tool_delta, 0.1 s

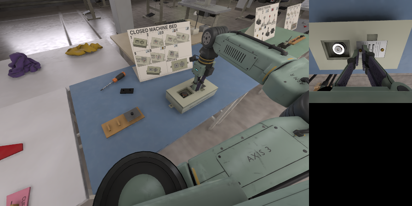R 224 413 455, 0 100 0, 86 0 51, 8. Base. Head -13 51. Camera 492, 0 77 63, 100 0 0

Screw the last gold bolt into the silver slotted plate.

R500500501500500499514 B500500500 E500500
